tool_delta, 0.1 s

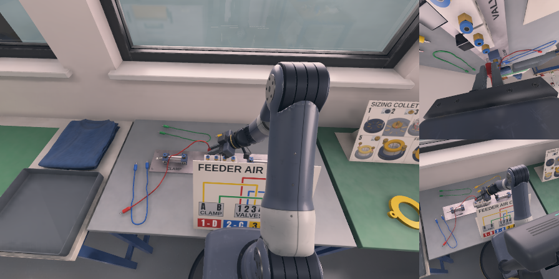R 8 668 476, -72 68 12, -17 0 -99, 13. Base. Camera 781, 0 78 63, 100 0 0

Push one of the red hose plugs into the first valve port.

R500500500500500500487 B500500500
